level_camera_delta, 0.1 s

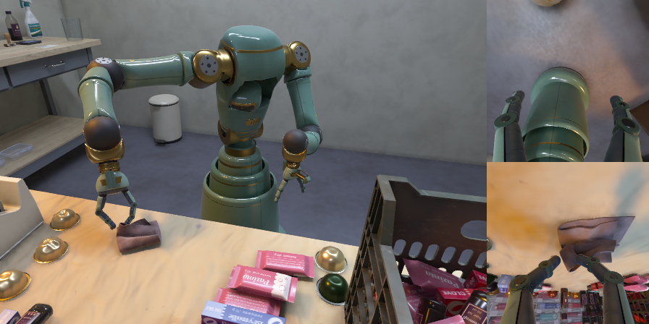R -232 390 467, 19 87 -46, 92 0 39, 15, tips 0 -13 96, 0 13 97. L 142 522 756, 0 100 0, -86 0 -51, 83, tips 0 50 96, 0 -49 97. Camera 1165, 0 48 88, 100 -1 0

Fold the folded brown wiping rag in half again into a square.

R500500500500500500498t500502500i500497500 L500500500500500500500
